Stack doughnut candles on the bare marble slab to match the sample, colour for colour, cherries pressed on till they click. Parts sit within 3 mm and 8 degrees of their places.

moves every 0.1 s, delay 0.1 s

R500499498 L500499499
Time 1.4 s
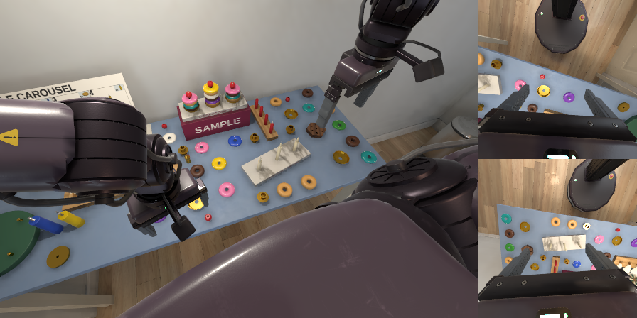C555 R556581336500600500415500447110e605508280 L467611289500600500415500447110e414502253 E468556

B500497499
B501491496
B502482492
L502500500 B503473487
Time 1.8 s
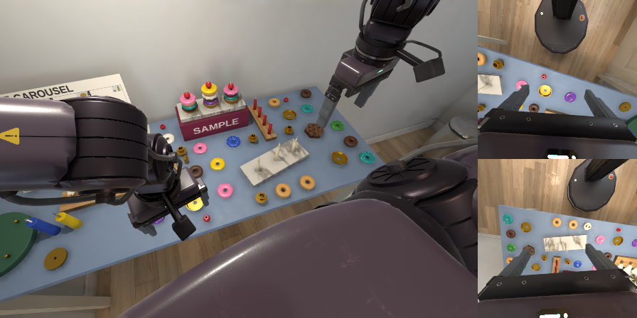C555 R556581337500600500415500447110e605508281 L468611290500600500415500447110e414502253 E468556

B504464484
B505458481
B505453479
B505449477
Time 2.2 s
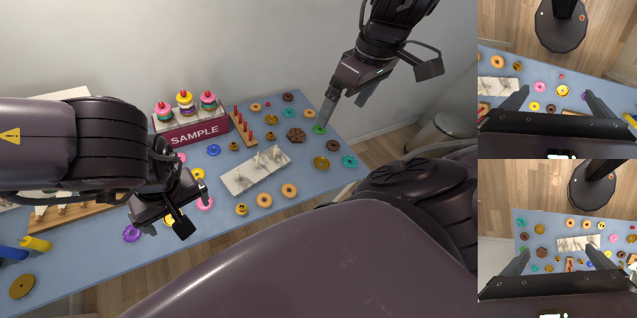C555 R556581336500600500415500447110e603508280 L468611289500600500415500447110e412502251 E468556

B505446476
B506445475
B506446475
B505448476
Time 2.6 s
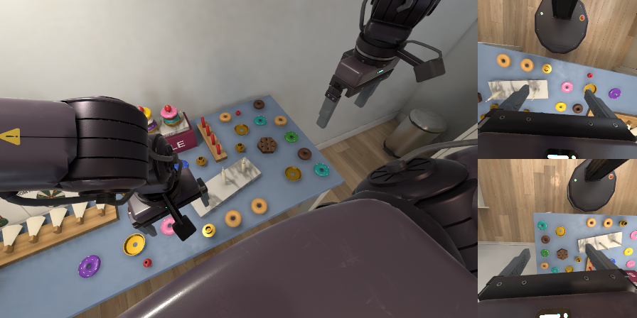C555 R556581336500600500415500447110e602508279 L468611289500600500415500447110e411502250 E468556

B504452478
B504458481
B504464484
B504472487
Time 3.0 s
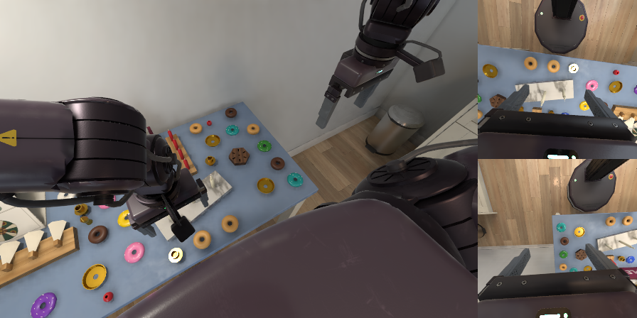C555 R555581336500600500415500447110e602508279 L467611289500600500415499447110e411502250 E468556

B503480491
B501489495
hold
hold
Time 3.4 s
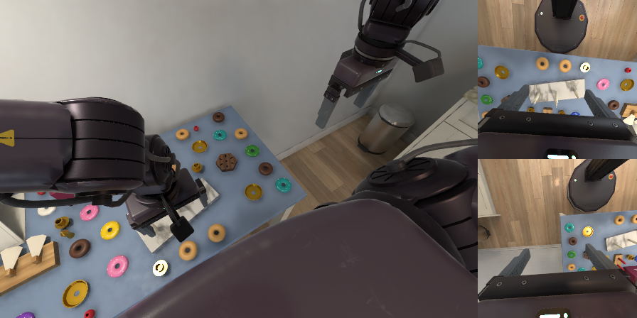C555 R555581336500600499415500447110e604508279 L467611289500600499415499447110e412502251 E468556

hold
hold
hold
hold
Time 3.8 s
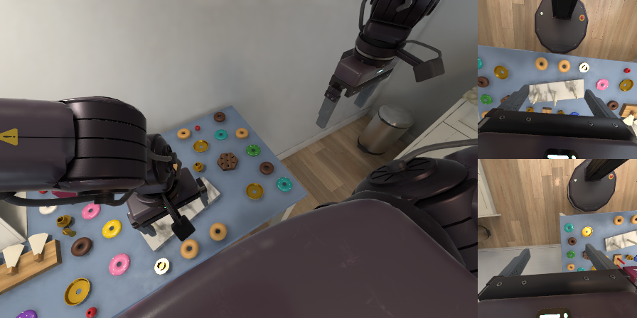C555 R556581336500600500415500447110e605508281 L468611289500600500415500447110e414502253 E468556

hold
hold
hold
hold
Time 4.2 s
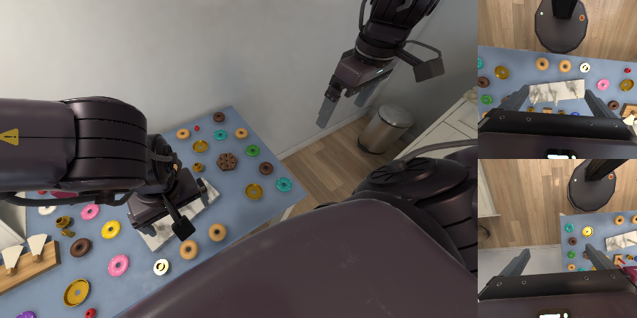C555 R556581336500600500415500447110e605508280 L467611289500600500415500447110e414502253 E468556

E507500
E530500
E561501
E589502
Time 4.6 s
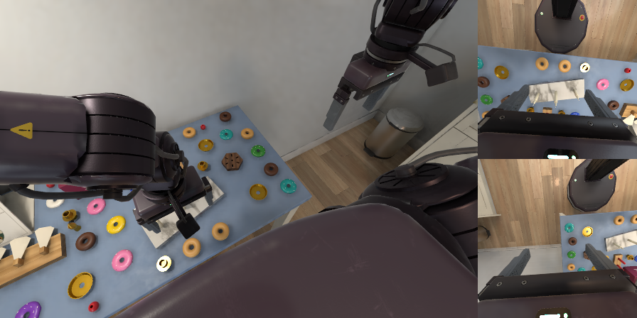C555 R563581332500600500412500453110e608508273 L471611291500600500412500453110e415502258 E472556

E599502
E588501
E558501
hold
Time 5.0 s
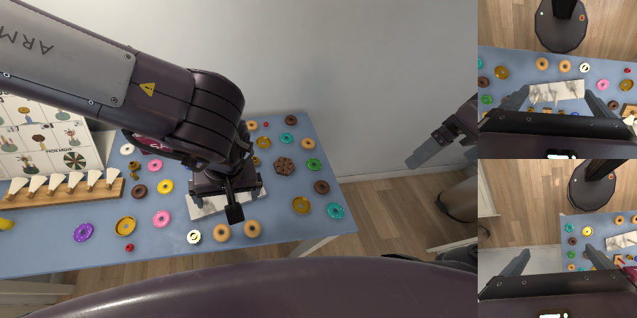C555 R595581300500600500400500490110e614508229 L495611298500600500400500490110e431502289 E494556

hold
hold
hold
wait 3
L497500499500499500500
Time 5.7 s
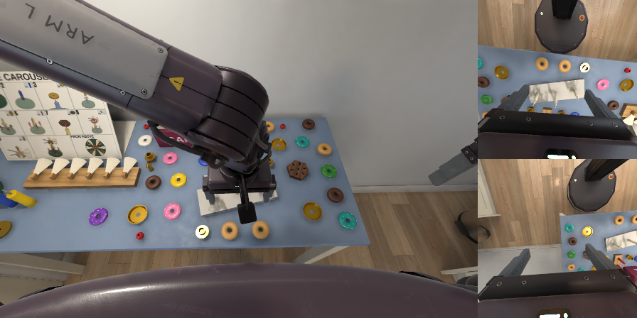C556 R599581294500600500400500497110e614508221 L499611298500600500400500497110e435502293 E498556

L495500498500498500500
L493500498500497500500
L490499499499496500500
L488499499499494500500
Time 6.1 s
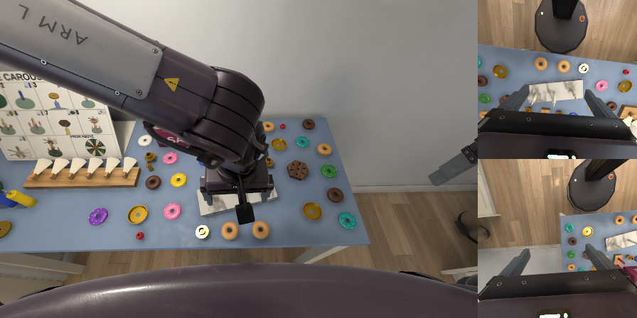C556 R599581294500600500400500497110e614508221 L498611298500600500400500494110e433502293 E498556

L487500499499493500500
L485501499499492500500
L484501500499490499500
L484501499498489499500
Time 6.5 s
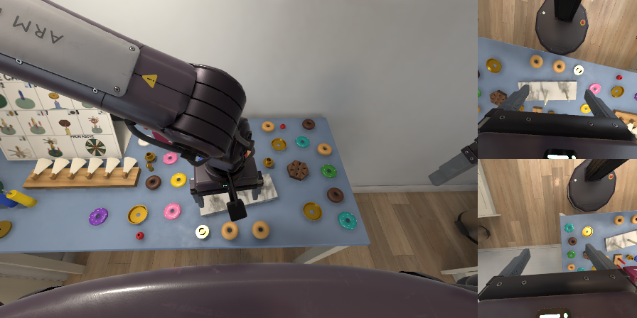C556 R599581294500600500400500497110e614508221 L492611298500600498401499484110e428503293 E498556

L483500499498488500500
L483500499499487500500
L483500498499487499500
L484501498498486499500
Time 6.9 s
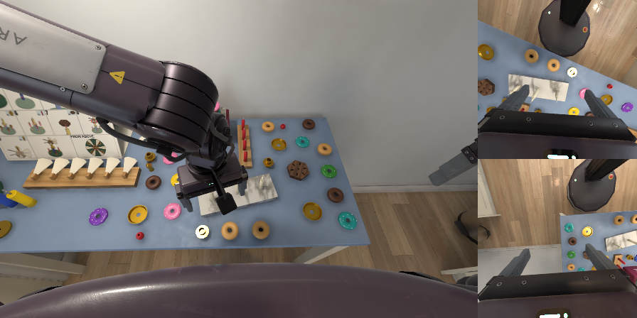C556 R599581294500600500400500497110e614508221 L486612298501600495406500466110e420504292 E498556

L484500499498486499500
L484500499498486499500
L483500499498485499500
L483500499498484499500
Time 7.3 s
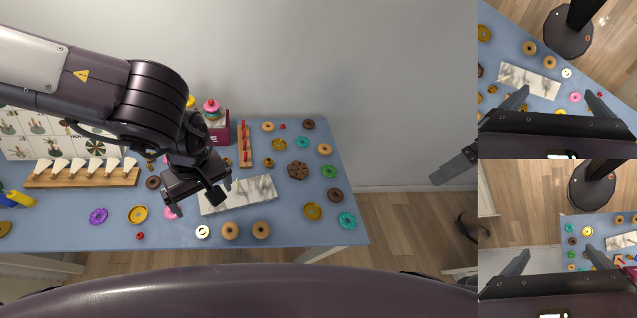C556 R600581294500600500400500497110e614508221 L479612298504600493415500447110e410507289 E498556

L483500500499484499500e480505489
L484500500499484498495e481505488
L484500499498483498500
L484500499498483498493
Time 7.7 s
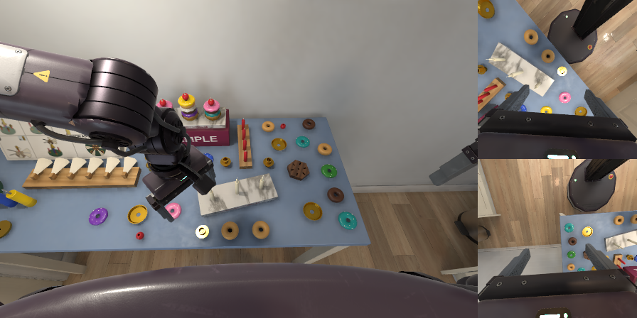C556 R600581294500600500400500497110e614508221 L472612298508599492431500428110e401510284 E498556

L484501499499483498500
L484501499499483498490
L484500500499482498500e476519486
L484500500499482498497e474526486
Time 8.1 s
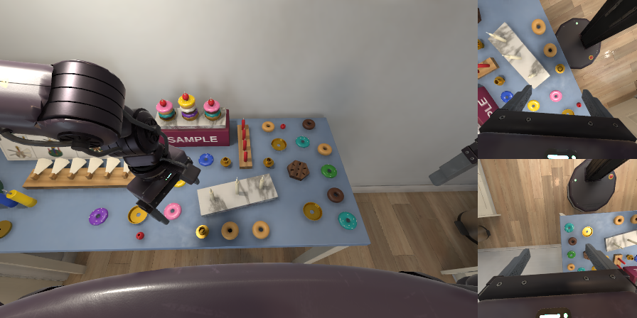C556 R600581294500600500400500497110e614508221 L465613298514599492452500412100e391515278 E498556

L483501500499482498500e477523484
L483501501499482498497
L484501500500482498500
L485501500500482497497
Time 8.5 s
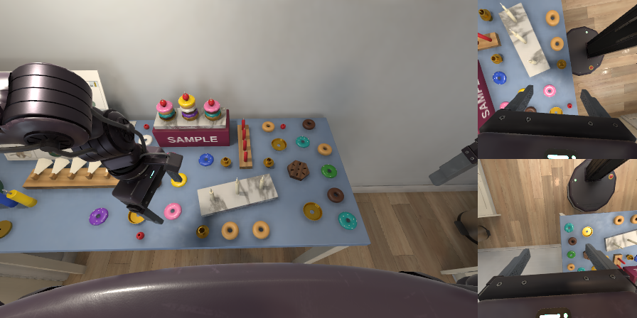C556 R600581294500600500400500497110e614508221 L458613299519598495479499402094e381524271 E498556

L485502500500482497500e483522478
L484502501500481498497e485524478
L484503501500481498500e488521478
L485503501501482497497e489518476
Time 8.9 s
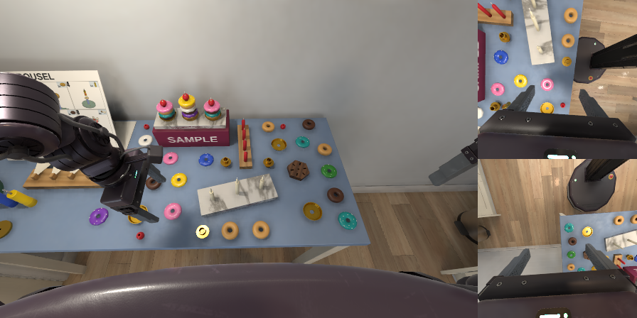C556 R600581294500600500400500497110e614508221 L452614300523597501507499400088e373533260 E498556

L485504500501482497500e491517475
L485505500501482498497e493518477
L485505501501482498500
L485505502501483498500
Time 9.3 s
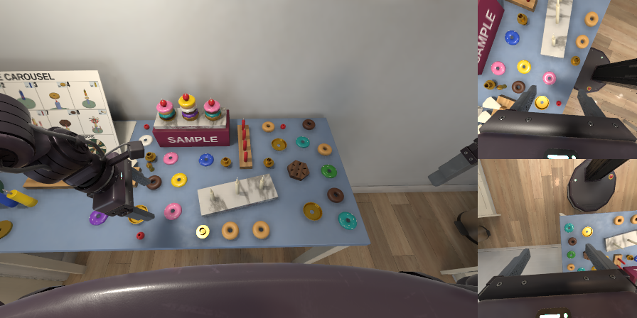C556 R600581294500600500400500497110e614508221 L445616300526596509535500406082e369542249 E498556

L486506502501483498500
L486507502501482498495
L486508501502483499500
L486509501502484499500
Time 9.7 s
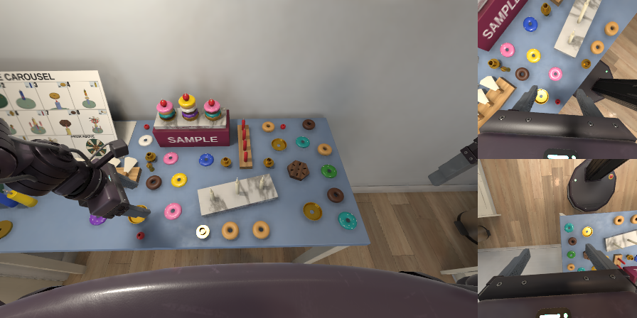C556 R600581294500600500400500497110e615508221 L439619302526595518559499419077e368550239 E498556

L487510501502484499500e501516482
L488510501502484499500e503523484
L489510501502484498500e505521484
L490510502502485498503
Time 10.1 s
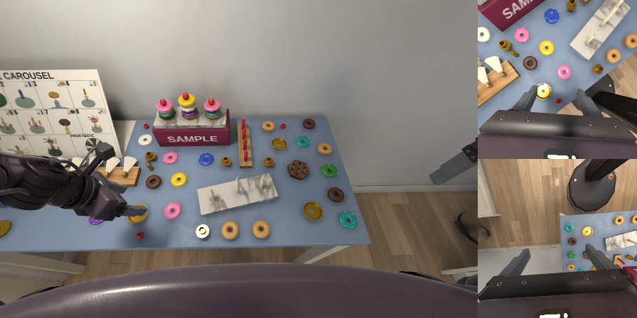C556 R600580294500600500400500497110e614508222 L433623303522594526577500436077e368558231 E498556

L489512501501486499500
L489512501502486500500e502501489
L490512501502486500500e501496490
L492513501502487499495e500495493
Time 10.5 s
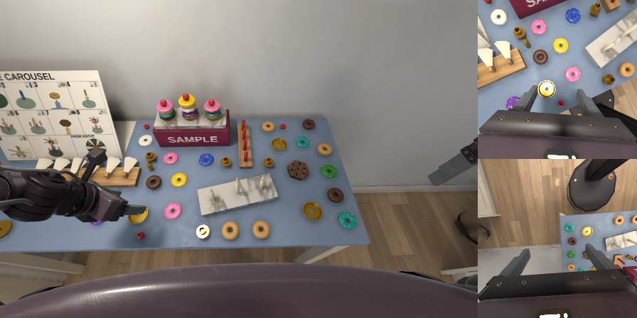C556 R600581294500600500400500497110e615508222 L428629304517593533589500455080e370562224 E498556

L492514502502488499500e500494495
L492514502502488500500e499494497
L492513501502489500506e499492499
L493514500502490500500e499493500
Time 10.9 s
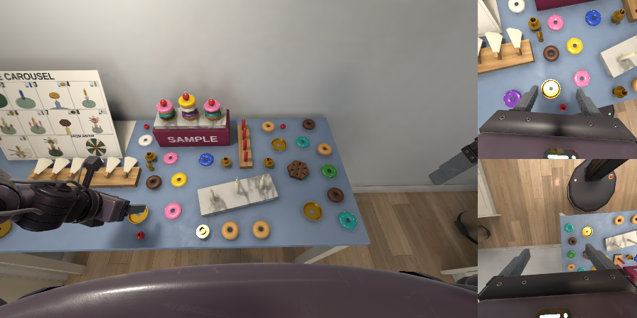C556 R600581294500600500400500497110e615508222 L425635305511592538596500473075e370560222 E498556

L494513500502491500500e499493502
L495512501501492500500e498492506
L496512501501494500500e499494507
L496509502501496500500e499495506
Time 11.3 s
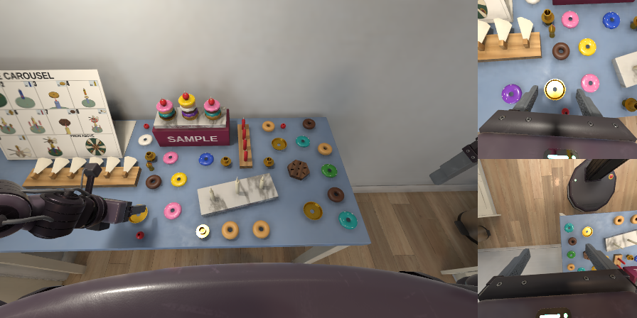C556 R600581294500600500400500497110e614508222 L422641305506591541599500487075e369557223 E498556

L497508500e499497504
L498505500e499497503
L499504499e499497503
L500503499e499498503
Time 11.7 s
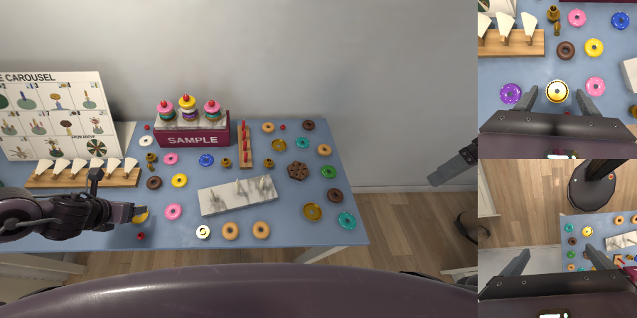C556 R600582294500600500400500497110e615509222 L421645306504591542600500490075e369556225 E498556

Le499498503
hold
hold
hold
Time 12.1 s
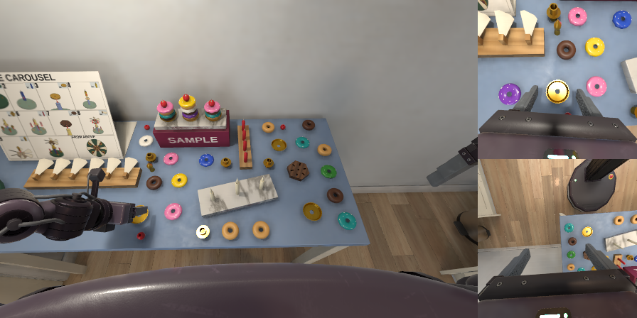C556 R600582294500600500400500497110e615509222 L420646306504591542600500490075e369555226 E498556

hold
hold
L500499498
hold
hold
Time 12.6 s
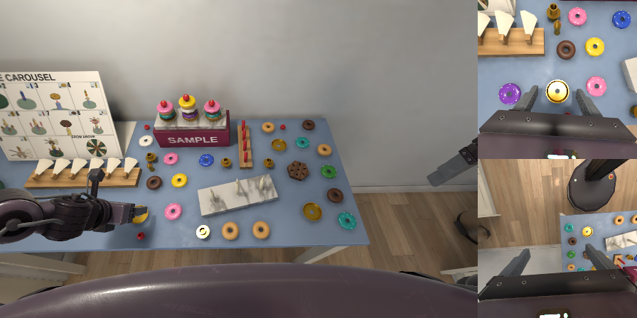C556 R600582294500600500400500497110e615509222 L421646306504591542600500490075e369555226 E498556

hold
L500501499
L500503499
L501505499
L501508499
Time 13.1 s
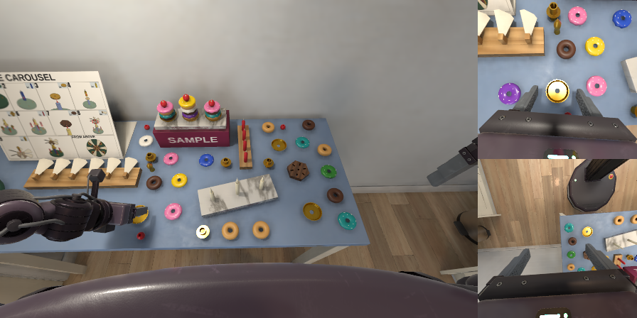C556 R600582294500600500400500497110e615509222 L420647306504591542600500490075e369555226 E498556

L500512500e498497510
L500514500501500500500e498496513
L501515500
L501515499
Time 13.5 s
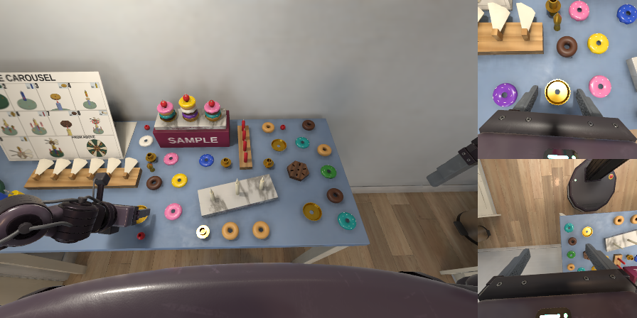C556 R600582294500600500400500497110e615509222 L421652307504591542600500490075e368554230 E498556

L500510500
L500509498
L500506499
L500503500
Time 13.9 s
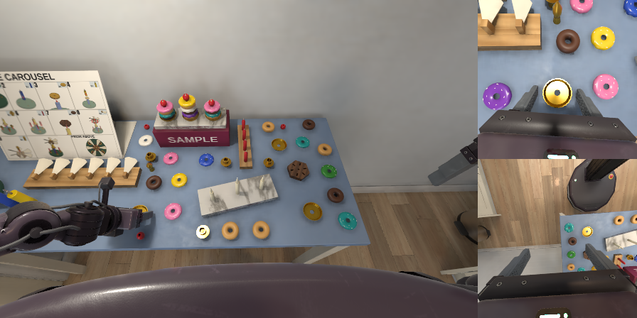C556 R600581294500600500400500497110e615508222 L421657306504591542600500490075e368553234 E498556

L500501499
hold
hold
L500499499500500500496
hold
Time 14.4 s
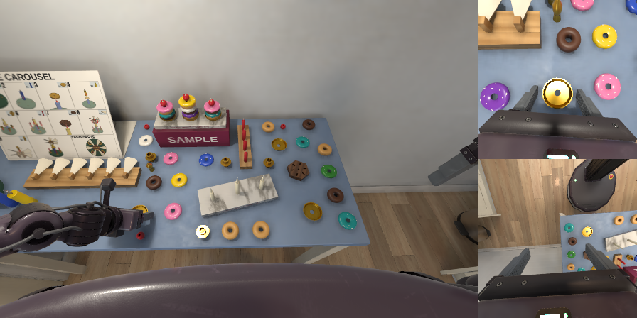C556 R600581294500600500400500497110e615508222 L421658306504591542600500490075e368554235 E498556

hold
hold
hold
L500500499500500500496
hold
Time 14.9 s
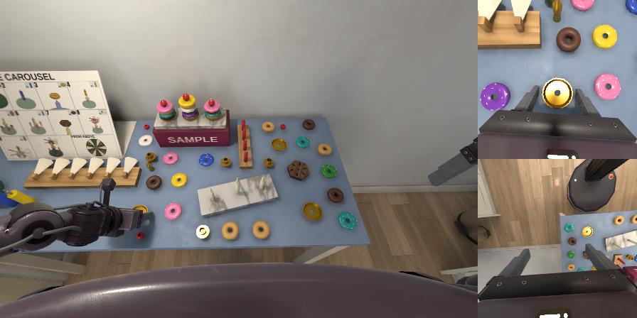C556 R600581294500600500400500497110e615508222 L421658306504591542600500490071e368554235 E498556

L500500499500500500496
hold
L500499499500500500496
hold
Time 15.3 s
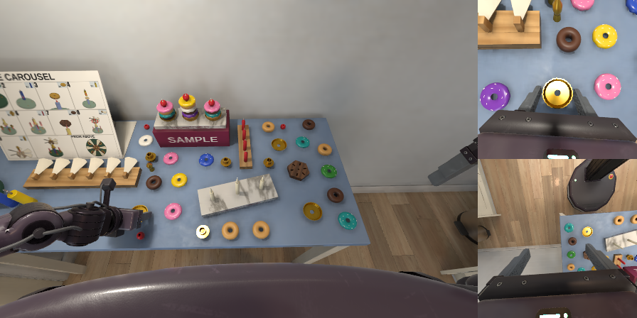C556 R600581294500600500400500497110e615508222 L421658306504591542600500490063e368554235 E498556

L500499499500500500496
hold
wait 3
L500497499
L500494499
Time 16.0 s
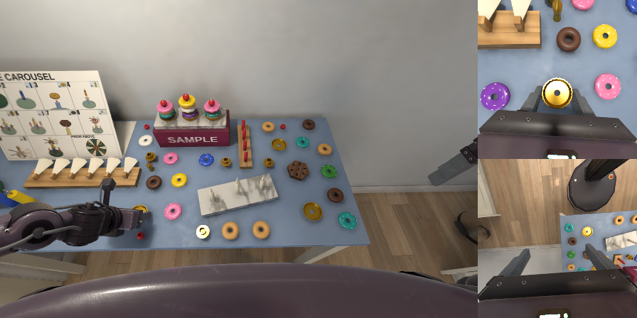C556 R600581294500600500400500497110e615508222 L421658306504591542600500490058e368554235 E498556

L501488499
L502482499
L504476499
L508472500
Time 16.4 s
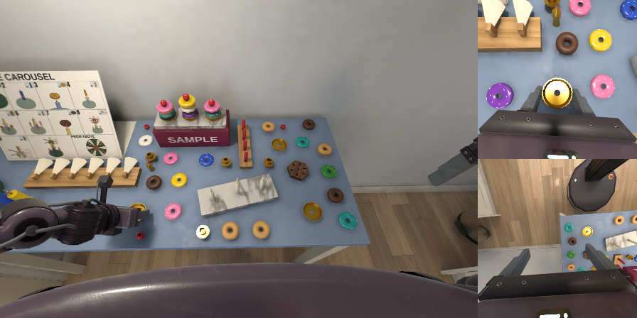C556 R600581294500600500400500497110e615508222 L421653306504591542600500490058e368553232 E498556

L517470503500497500500
L525471506500494500500
L533476508500492500500
L538482509500491500500e510502579
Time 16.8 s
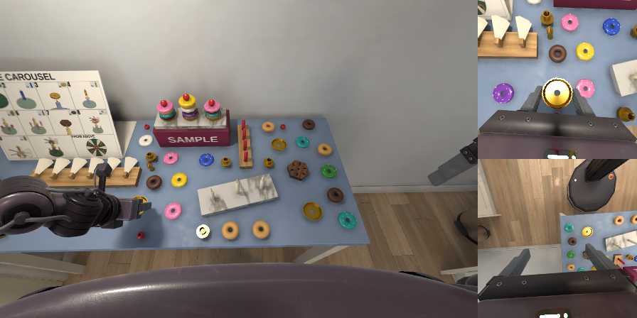C556 R600581294500600500400500497110e615508222 L428640308503591542600500494058e368553237 E498556

L541486509500490500500e523504591
L542488507500489500500
L542489507500489500500
L542490507500490500500e561476578
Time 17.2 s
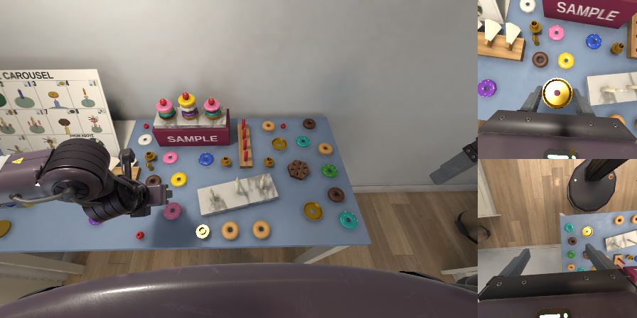C556 R600580294500600500400500497110e614508221 L446633311497590542600499509058e377552273 E498556

L542492507500491500500e569463565
L541494507500492500500e569463547
L538498505500495500500e560469531
L532500504500498500500e550474518
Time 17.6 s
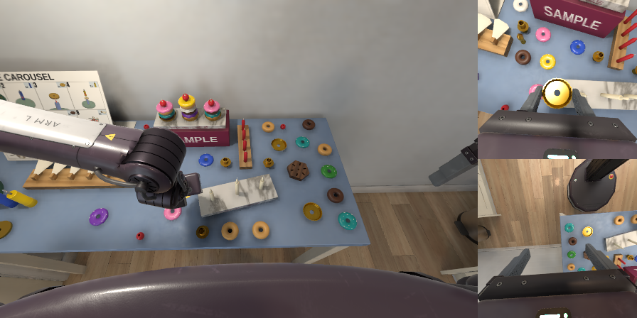C556 R600581294500600500400500497110e614508221 L464630315491590542597500522058e405540301 E498556

L525501503e538479510
L519502502e530484506
L514502501e521488503
L509501500e514492501
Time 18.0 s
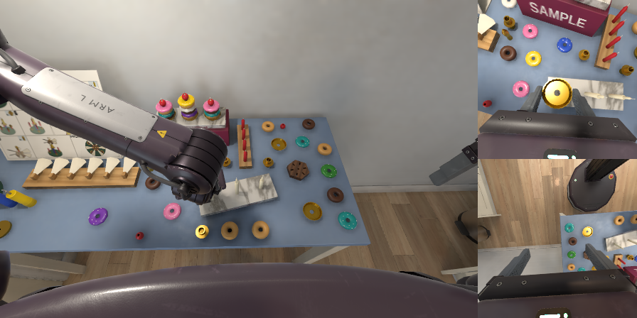C556 R599581294500600500400500497110e614508221 L475631317489590542597500524058e423530306 E498556

L504500500e507496500
hold
hold
hold
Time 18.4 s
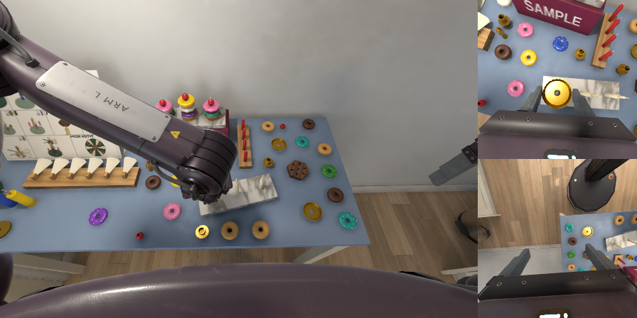C556 R599581294500600500400500497110e614508221 L478631317490590542597500524058e427528307 E498556

hold
hold
L500501499e503498500
L500504499e506496500
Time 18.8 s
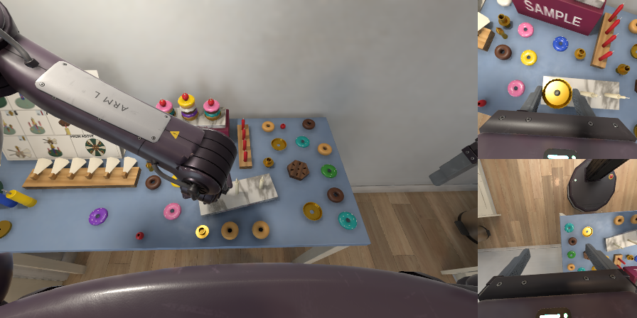C556 R599581294500600500400500497110e614508221 L478631317490590542597500524058e427528307 E498556

L500507498e508497501
L499510498e508499501
L499511499e506503502
L499510499
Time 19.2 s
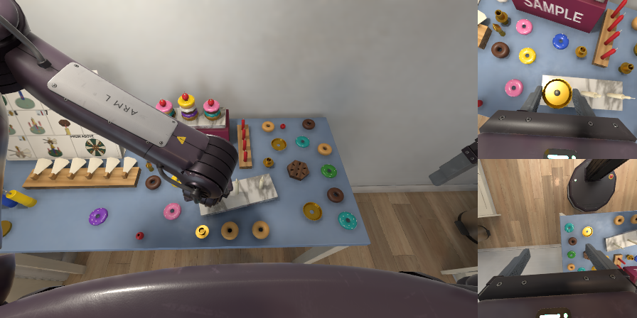C556 R599581294500600500400500497110e614508221 L478635317490590542597500524058e430526307 E498556

L499508499
L499506499
hold
hold
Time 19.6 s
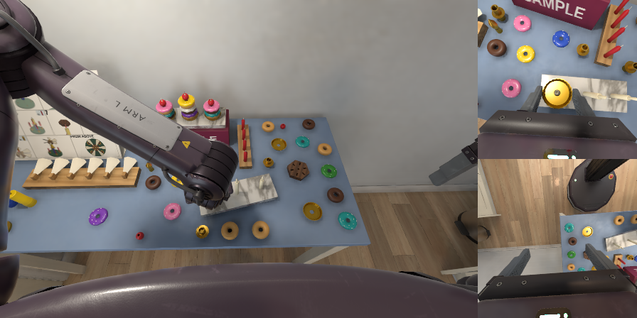C556 R599581294500600500400500497110e614508221 L478638317490590541597500524058e432529308 E498556

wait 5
L499500499
L498502499
L498503499
L499503499
